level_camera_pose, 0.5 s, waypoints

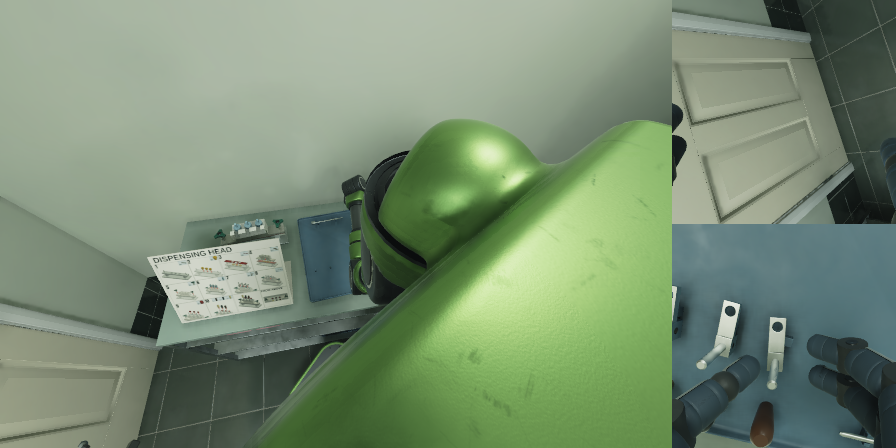R 144 825 601, 7 99 -12, -83 -1 -55, 31, tips 0 -25 145, 12 24 147, -12 24 147. L -571 809 -162, -65 71 28, 65 71 -27, 126, tips 0 75 145, 12 -74 147, -12 -74 147. Base. Head -52 55. Camera 919, 0 82 57, 100 0 0
R536706400507599488417499445031t500500500i500500500m500500500 L357702209435571528565571473126t500500500i500500500m500500500 B500500500 E500500

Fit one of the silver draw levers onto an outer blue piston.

R536707399496600498404496473032
